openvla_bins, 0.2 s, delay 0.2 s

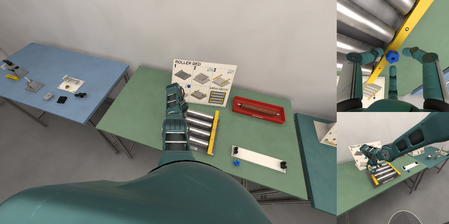R 36 27 914, -24 48 84, -93 -37 -5, 49, tips 0 -33 153, 28 16 152, -28 16 152. Base. Camera 861, 0 -56 -83

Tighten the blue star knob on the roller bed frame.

128 128 129 126 76 52 85 128 128 128 128 128 128 128 128 128 128 128 128
